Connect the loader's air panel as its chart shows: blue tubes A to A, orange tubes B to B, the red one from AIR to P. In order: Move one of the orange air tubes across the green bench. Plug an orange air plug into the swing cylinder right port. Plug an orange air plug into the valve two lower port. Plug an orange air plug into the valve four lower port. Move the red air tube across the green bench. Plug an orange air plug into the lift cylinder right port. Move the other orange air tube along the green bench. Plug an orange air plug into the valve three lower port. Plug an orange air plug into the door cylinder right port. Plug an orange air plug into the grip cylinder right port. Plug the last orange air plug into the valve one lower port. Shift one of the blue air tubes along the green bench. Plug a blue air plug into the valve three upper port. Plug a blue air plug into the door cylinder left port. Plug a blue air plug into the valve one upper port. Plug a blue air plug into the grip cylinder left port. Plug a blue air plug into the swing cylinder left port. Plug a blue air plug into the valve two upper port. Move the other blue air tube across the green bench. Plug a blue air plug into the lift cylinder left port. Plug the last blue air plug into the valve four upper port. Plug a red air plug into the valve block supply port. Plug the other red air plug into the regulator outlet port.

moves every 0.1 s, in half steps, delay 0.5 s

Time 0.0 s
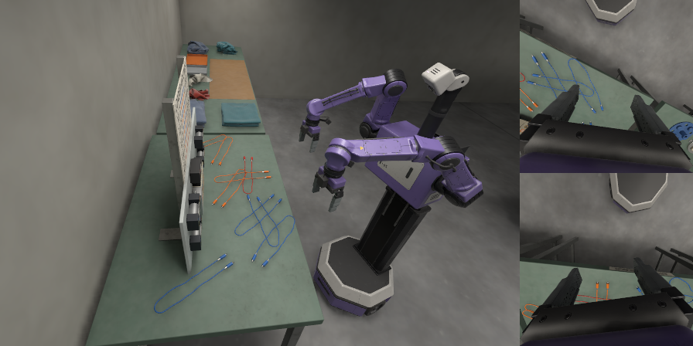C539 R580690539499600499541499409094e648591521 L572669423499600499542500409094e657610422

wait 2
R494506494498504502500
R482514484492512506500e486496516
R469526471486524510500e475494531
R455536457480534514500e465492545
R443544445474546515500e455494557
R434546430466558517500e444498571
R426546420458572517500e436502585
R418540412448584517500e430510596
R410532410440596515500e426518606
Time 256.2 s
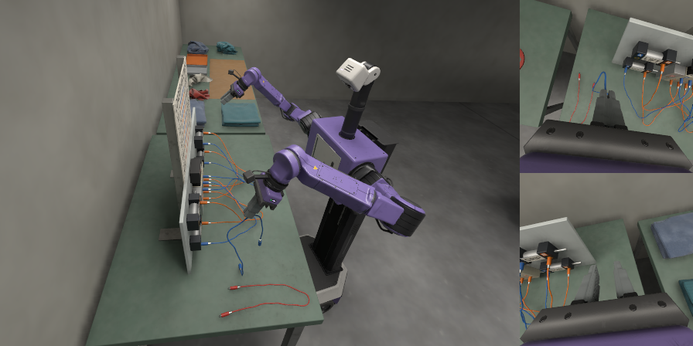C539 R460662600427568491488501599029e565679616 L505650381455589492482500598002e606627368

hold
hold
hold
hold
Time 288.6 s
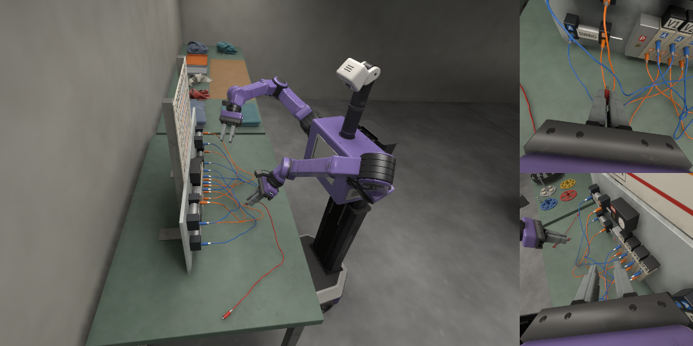C539 R474661496483567428403500523029e537637603 L503693441437577491487501599010e583607398

L419552503
L437546495
L462530493
hold
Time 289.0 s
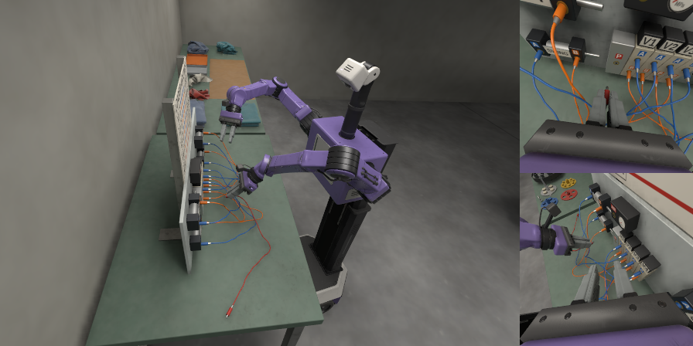C539 R474662496483567428403500523029e537637602 L481700451430571491487500599010e566617409

hold
hold
hold
hold
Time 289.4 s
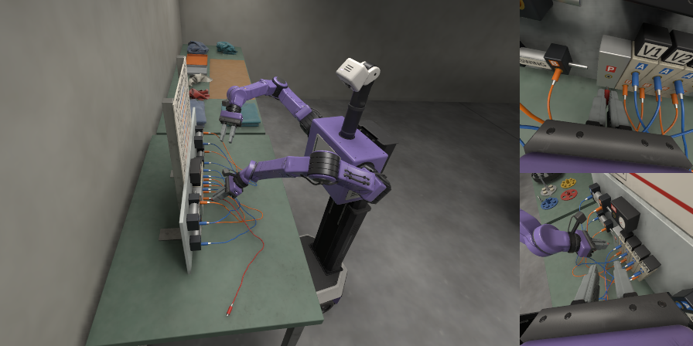C539 R474662496483567428403500523029e537637602 L468709452428568491487500599010e559625413

hold
L491500501
L482500501
L478500501
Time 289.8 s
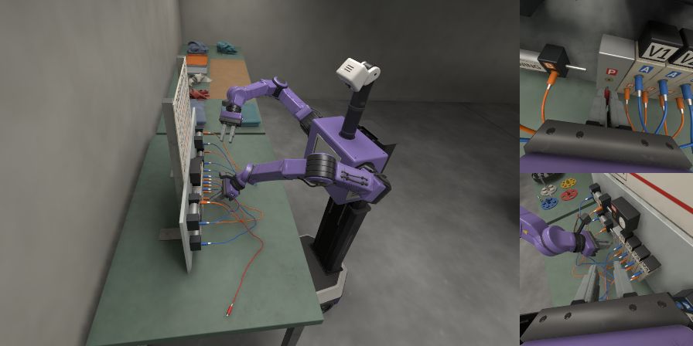C539 R474662496483567428403500523029e537637602 L466710451427568491487500599010e559626413

L478500500
L479500498e494514500
L478500495
L476500496
L473500497
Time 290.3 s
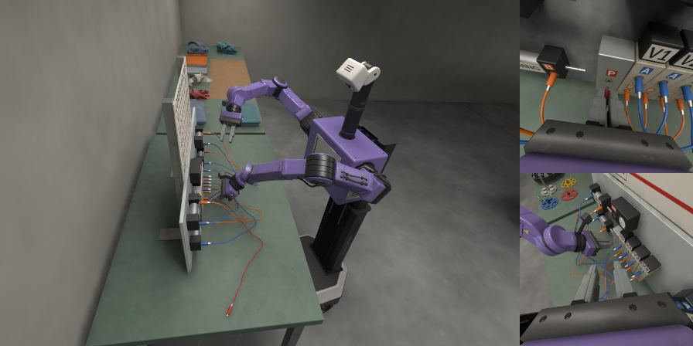C539 R474662496483567428403500523029e537637602 L465710452427568491487500599010e558627414

L476500496
hold
L496502500
L504502500
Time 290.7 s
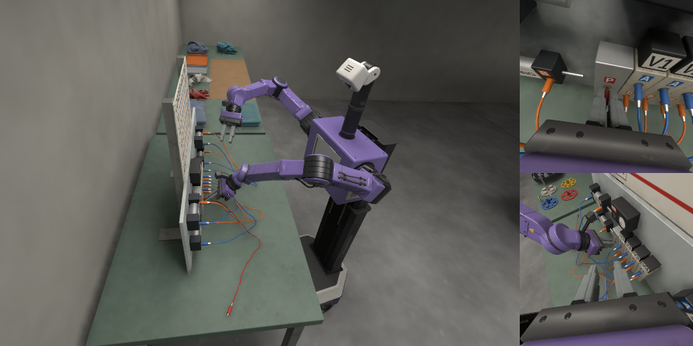C539 R475661496483567428403500523029e537637602 L462710451427568491487500599010e557629414

L506502500
hold
L506502502
hold
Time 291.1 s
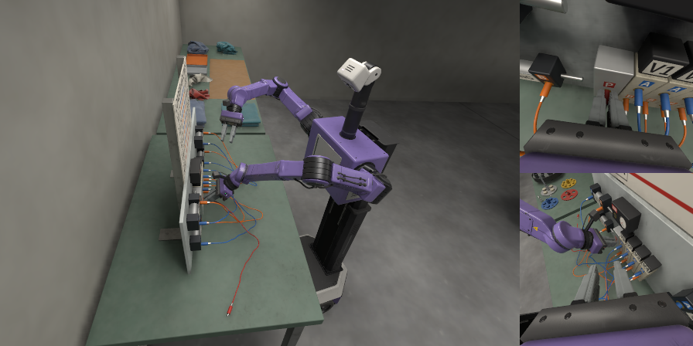C539 R475661496483567428403500523029e537637602 L460710451428569491487500599010e556630415

L506502502
hold
L506502502501502498518
hold
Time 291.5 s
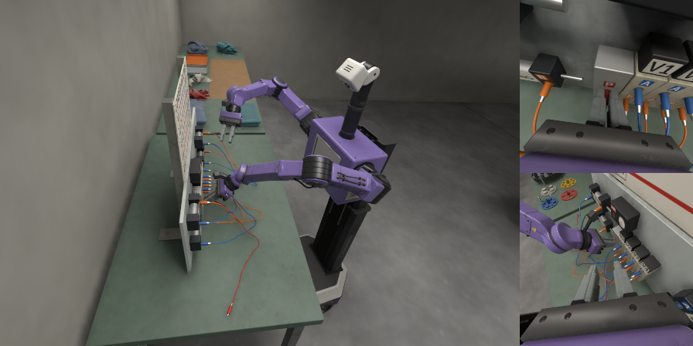C539 R474662496484567428403501523029e537637602 L460710451427567491487500599010e557629415

hold
hold
L506492500
L519476501
L538460503
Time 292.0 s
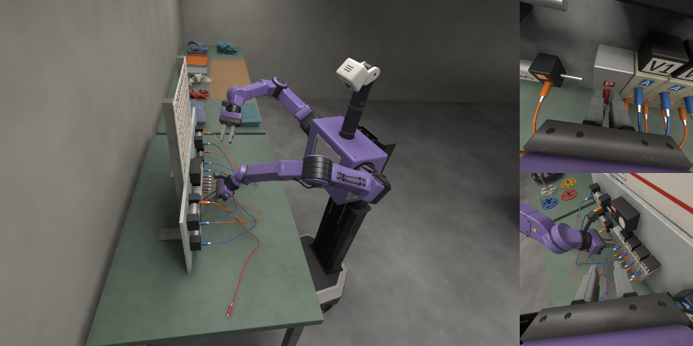C539 R474662496484567428403500523029e537637602 L461710451427568491488500599028e557629415

L553448507e534452482
L572440504501496498500e544442477
L590434492499492497500e557432472
L607430478500488496500
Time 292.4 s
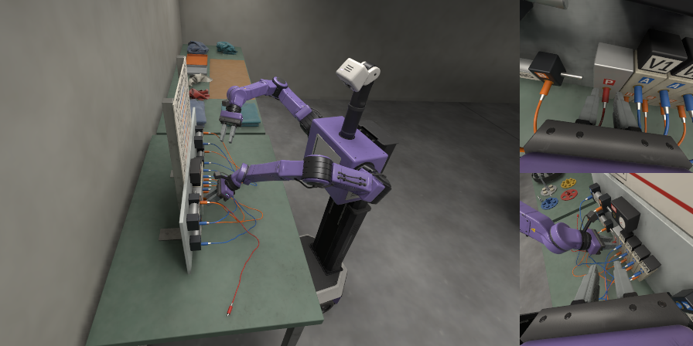C539 R474662496484567428403501523029e537637602 L462709451427568491488500599028e557628414

L618424461500484496500
L621428438500476496500
L616442410501470498500e602438454
L604460385500464500500e598456452
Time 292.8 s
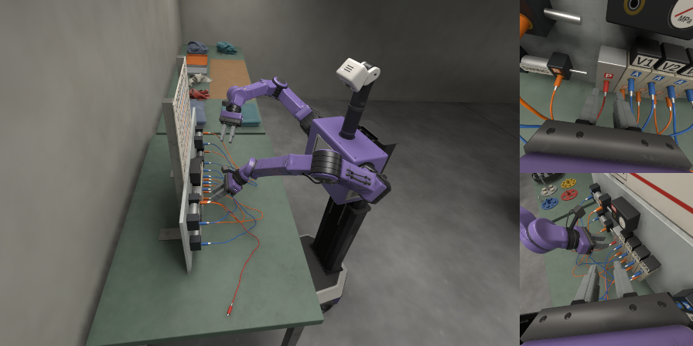C539 R474662496484567427403500523029e537637602 L470701452427568491487500599028e562621412

L590476368500458500500e590470451
L573494357497454501500e571482460
L554516351497450501500e545494469
L536538348497448503518e515504480
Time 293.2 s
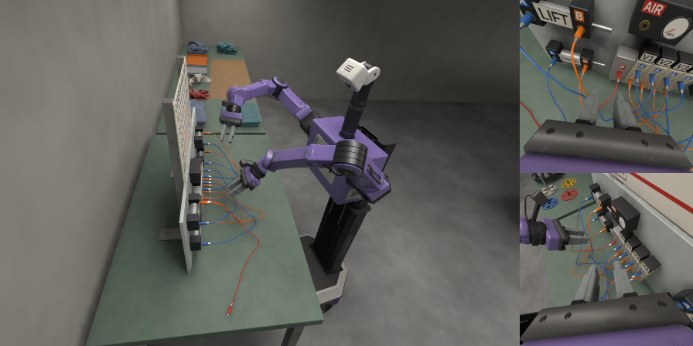C539 R474662496484567427403500522029e537637602 L491688443430569483476500597028e580606404

L520558350497446503500e486516488
L507572349497446503500e464526492
L501578348497444503500e451534493
L496578349496444500500e443542491
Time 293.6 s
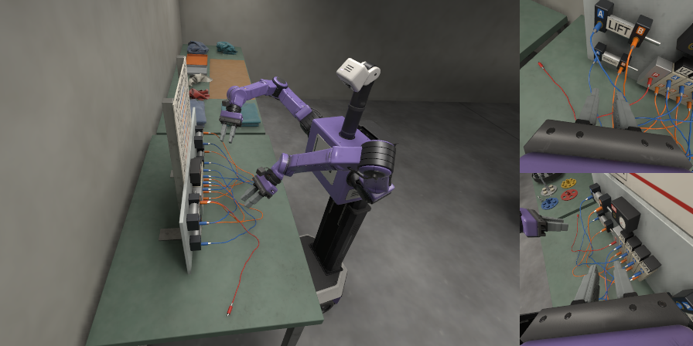C539 R474661496484567427403500523029e537637602 L504686421435568466454499589028e592602396

L492576349496446500500e440550488
L483576350498448499500e439560485
L469578351501450498500e435574484
L463580361503456499500e435582484
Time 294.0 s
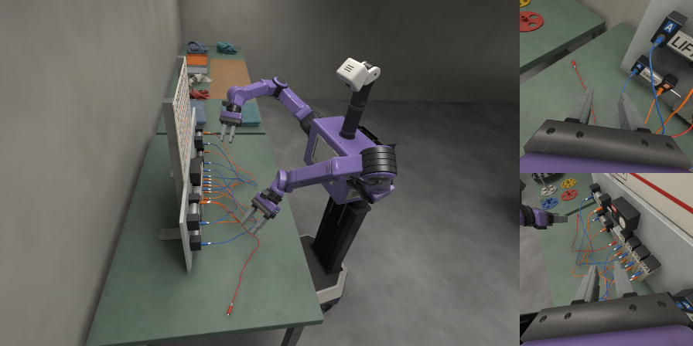C539 R474662496483567428403500523029e537637603 L506696398447567448429499571046e589606394

L460582379503462499500e436588488
L468578411503470499500e445582492
L478568443
L490548472500490500500
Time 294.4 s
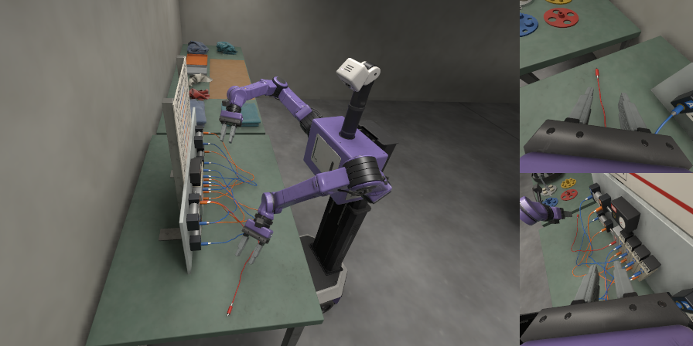C539 R474662496483567428403500523029e537637603 L503709374465567434412500547046e579615392

L496528490
hold
hold
hold
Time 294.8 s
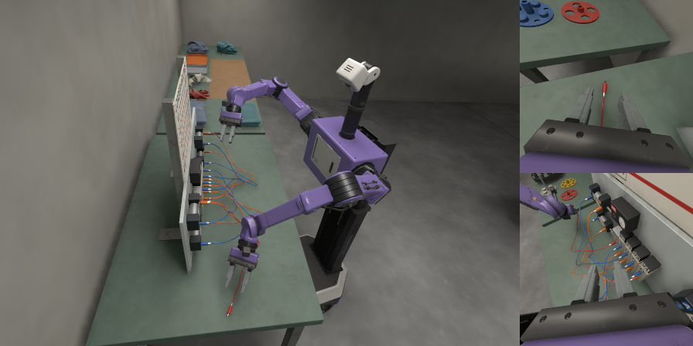C539 R474662496483567428403500523029e537637603 L497721358479568430404500529046e570628390

hold
L496510488500500500482
L494520478500502500500
L494532467
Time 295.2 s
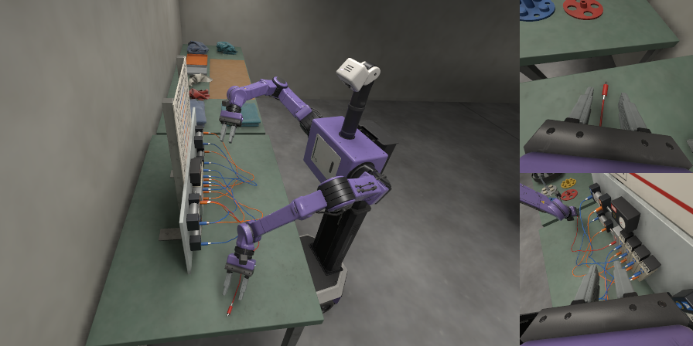C539 R474662496483567428403500523029e537637602 L497725357480568430404500528046e568631391

L493538465
L495540472
L497534481
L499522493
L499512497499502502472
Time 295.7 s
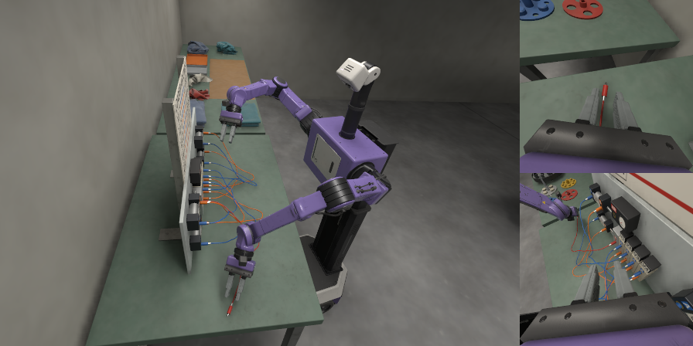C539 R474662496483567428403500523029e537637602 L496727355480568430404500528028e567633390

L500504500
hold
hold
hold
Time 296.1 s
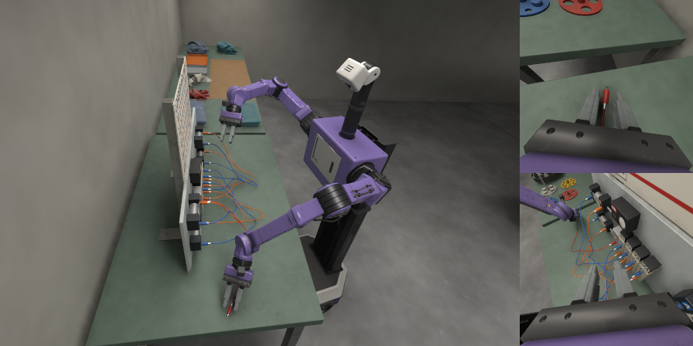C539 R474662496483567428403500523029e537637602 L495733350479568430404500529028e565638389

hold
L501500498
L503486499
L503464503e516476492
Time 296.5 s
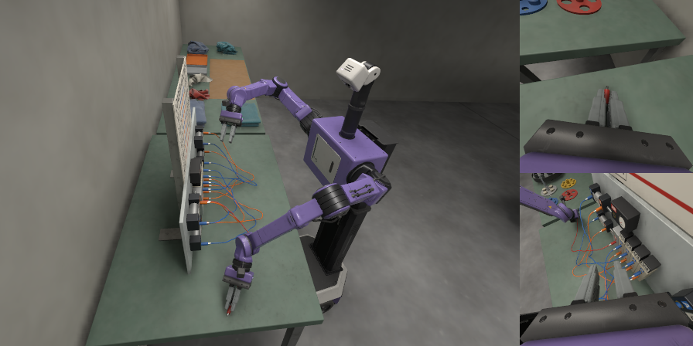C539 R474662496483567428403500523029e537637603 L495733350478567430404500529011e565638390

L509436515503506499500e531452487
L517420531503514497500e547434485
L529416555505524498500e563420483
L541424578508534497500e578418480
L551430595510544496500e592420478
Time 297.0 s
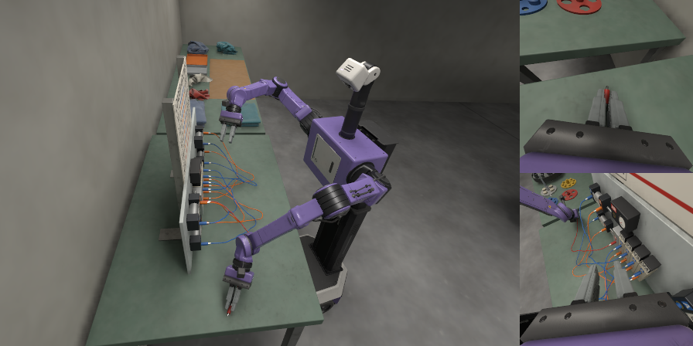C539 R474662496484567428403501523029e537637602 L495732350478568430404500529011e566636389

L557434606511550494500e601428477
L561436612512552492500e607440478
L562438617510554491500e606450479
L556438619511554489500e602460484
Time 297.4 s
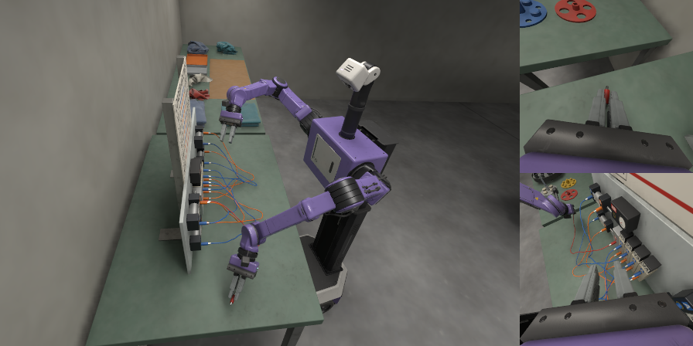C539 R474662496484567427403501523029e537637602 L499719357471570434408500540011e575625386

L549438620508554490500e593468489
L537438624508552490500e574472499
L523436631505548493500e553472509
L503432633502544494500e526470522
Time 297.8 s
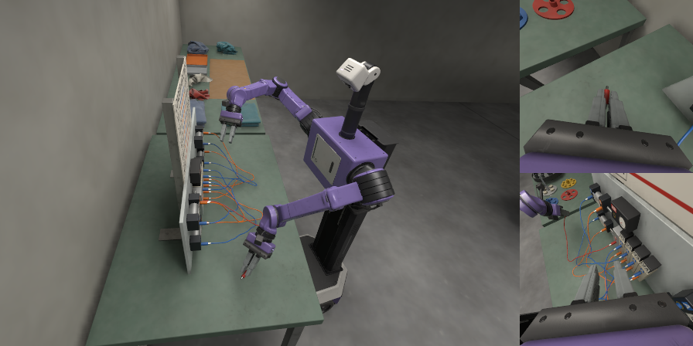C539 R474662496484567428403501523029e537637602 L509708374457575449423500564011e592614382

L488432636502542496500e505470530
L478432634501538498500e492472536
L474432634501538498500
L471434631502536501500
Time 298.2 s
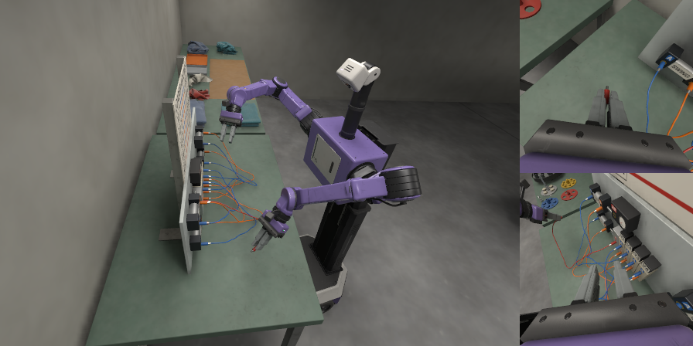C539 R474661496484567428403500523029e537637602 L516697394448579466445500584011e606608382

L463434630502534501500
L444438628500530504500e450484546
L421442625499526508500
L396454613498520514500
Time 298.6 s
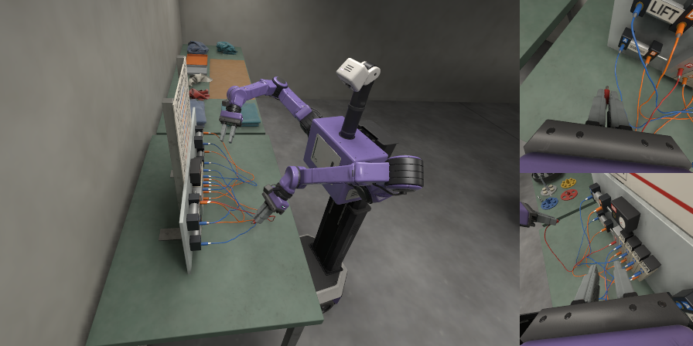C539 R474662496484567428403500523029e537637602 L513686415443580478465501594011e605603387

L377466598499514519500
L371478576500508520500
L374488558499504519500
L383498540499502517500e420532551
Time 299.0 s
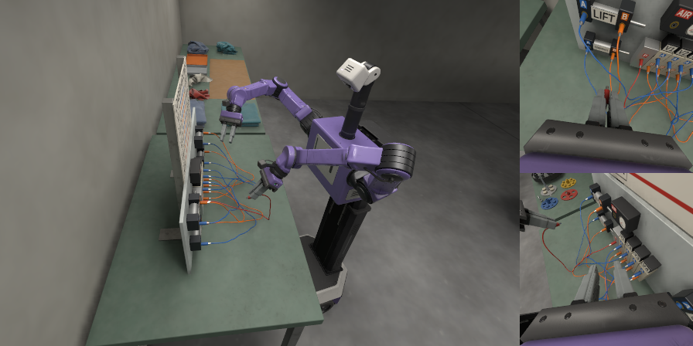C539 R475661496483567428403500523029e537637602 L505676435439578488481501598011e598600396

L391506526
L410512514501500509500
L429514505
L456510501
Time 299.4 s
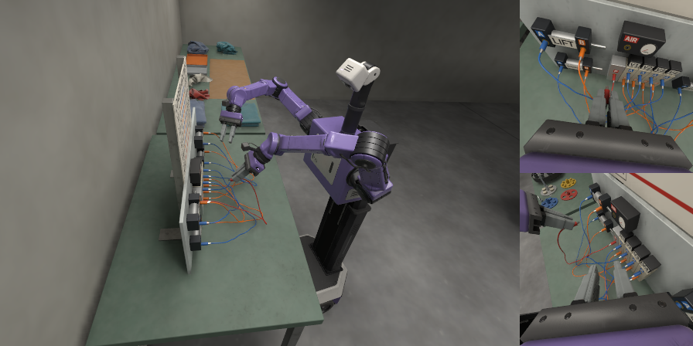C539 R474662496483567428403500523029e537637602 L485671449432572491487500599011e584601408

hold
L494502500
hold
hold
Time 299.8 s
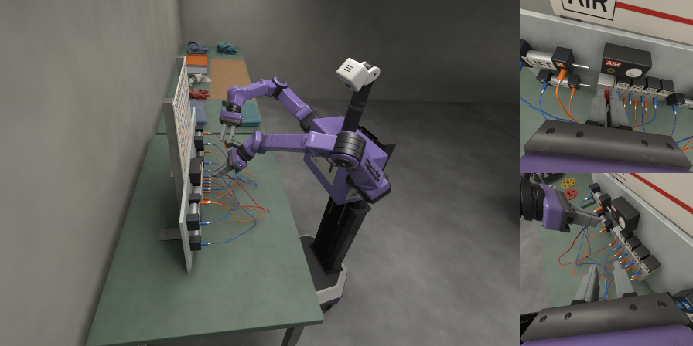C539 R474662496483567428403500523029e537637602 L470673452428569491487500599011e573607414

hold
L487500499
L477500497
L471500497
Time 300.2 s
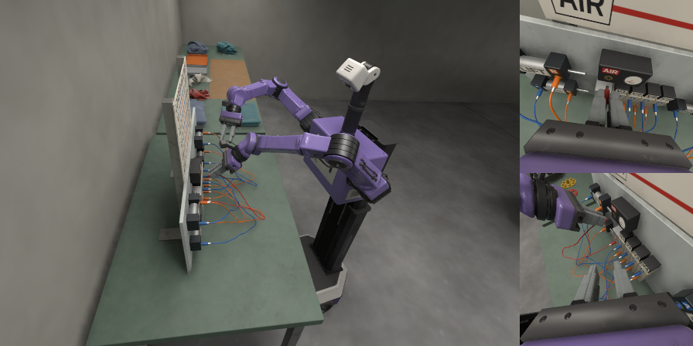C539 R474662496483567428403500523029e537637602 L467674452427568491487500599011e571608414

L473500497
L475500498
L477500499
L475500498
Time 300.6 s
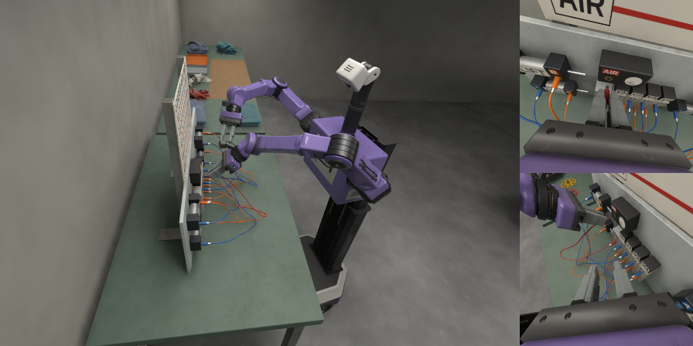C539 R474662496483567428403500523029e537637602 L465674452428568491487500599011e570609415

L470500498
hold
hold
L491500501
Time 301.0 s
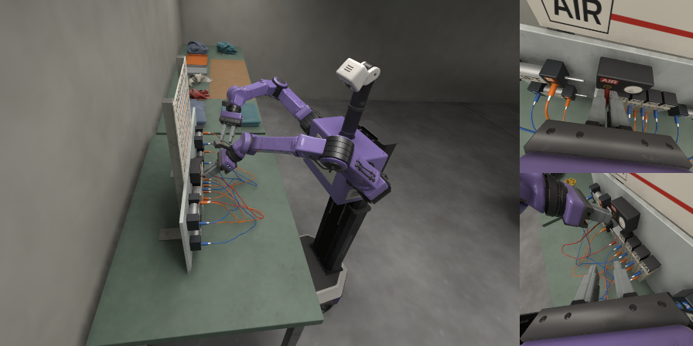C539 R475661496483567428403500523029e537637602 L462674452428569491487500599011e568612416

L499500502
L502500501
hold
hold
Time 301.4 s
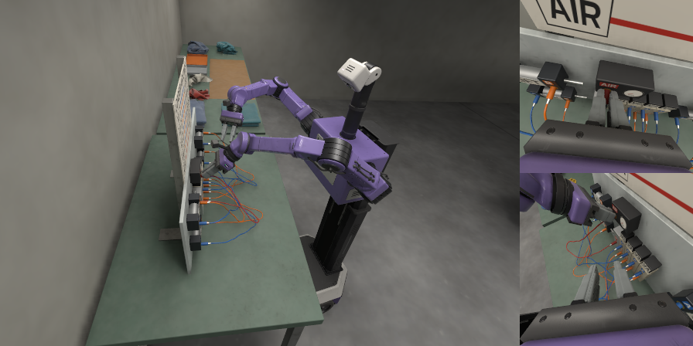C539 R475661496483567428403500523029e537637602 L460674452429569491487500599011e566613416

hold
hold
hold
hold
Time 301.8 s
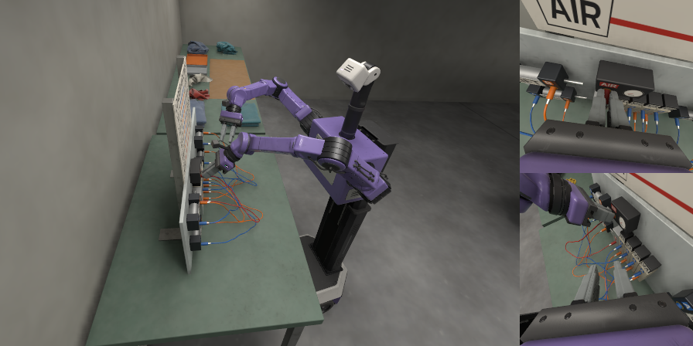C539 R474662496484567428403500523029e537637602 L460674452428568491487500599011e567612416

R502502520502504501500 L501500503500502500518
R506504544503506499500 L503498503
R509504577503510499500 L512484503e508494490
R512504605503514499500 L524468504e521482487
R513506625503518499500 L543452505e535470484
R515508634504520500500 L559446505e546462483
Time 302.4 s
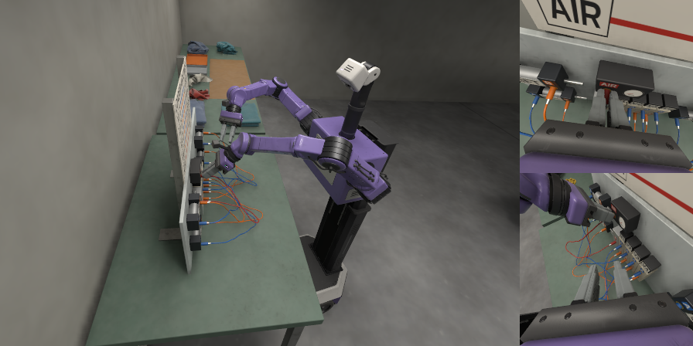C539 R474662496483567428403500523029e537638603 L460674452427568491487500599020e568612416

R516510637504520500500 L569448490e557460472
R516510637505520498500 L575456471e565462458
R516510637503520497500 L584460440501500498500e579468436
R516508639503520497500 L592460415500498496500e593476418
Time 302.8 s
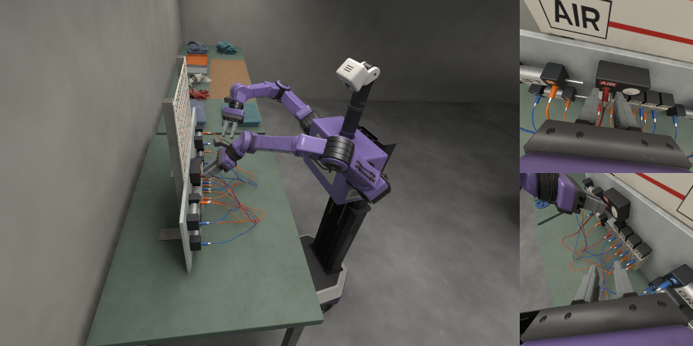C539 R476662512478568430405500530029e545648611 L464670452427568491488500599029e570609414

R517508640505520498500 L601462395500498494500
R520508639505520498500 L603468385
R518510638506520496500 L595480373500500494500
R514512636506520496500 L584490366e608544393
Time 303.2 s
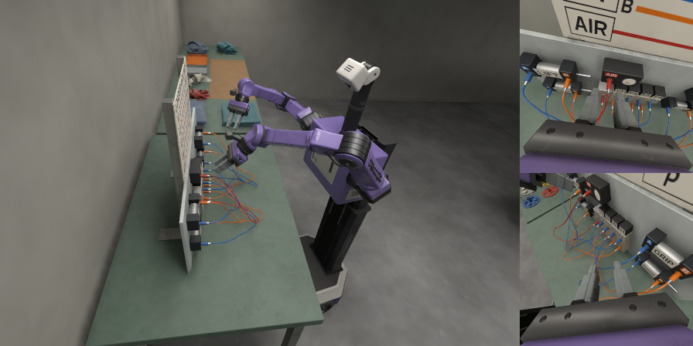C539 R478664535471569434409500541029e556666616 L475662449427568491488500599029e581603408

R511510635506520496500 L570506360500500494500e591576386
R509510628503518497500 L560518356e582594391
R510506606503516497500 L554528356500500494500e579602405
R510504580 L551530357e577614415
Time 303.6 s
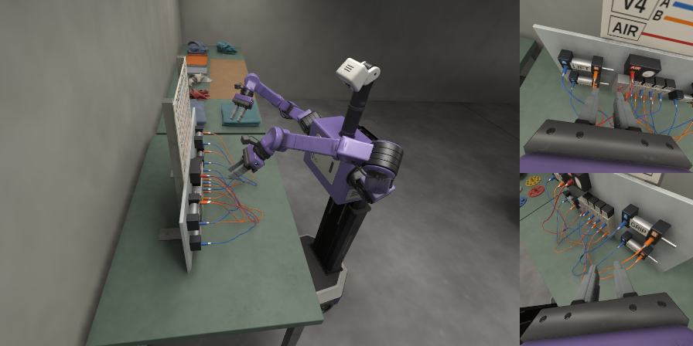C539 R481665557464570438414500551029e565679616 L491656431429569491488500599029e599602392

R508502549503506499500 L550528360e572614431
L547526368500498496500e565606447
L537522390
L528518417
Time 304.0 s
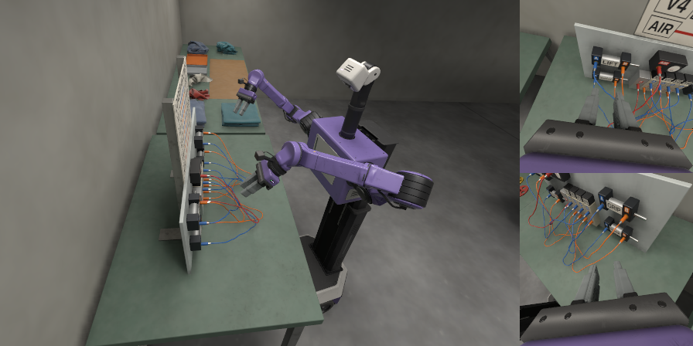C539 R483667578459571444420501559029e571683616 L502657408430571492488500599029e613616374

L516512450
hold
L503502493
hold
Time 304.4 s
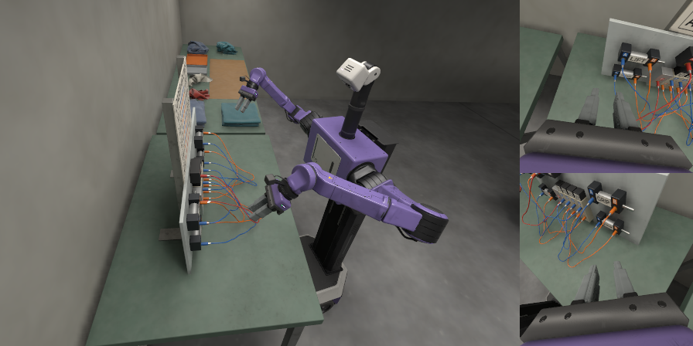C539 R484667584458572445421500562029e573683617 L509661386431572492488500599029e624633364

hold
hold
hold
hold
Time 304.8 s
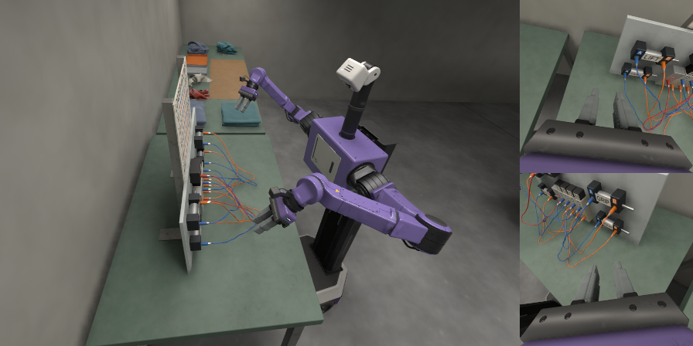C539 R484667585458572445421500562029e573683617 L511662380432573492488500599029e627637363

L500500500
hold
hold
hold
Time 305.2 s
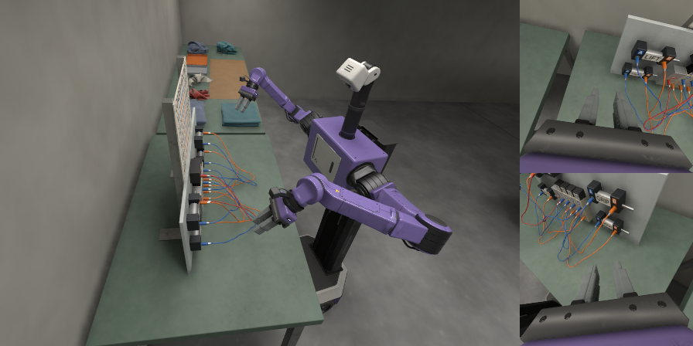C539 R484667585458572445421500562029e573683617 L512662380432573491488500599029e627637363

hold
hold
hold
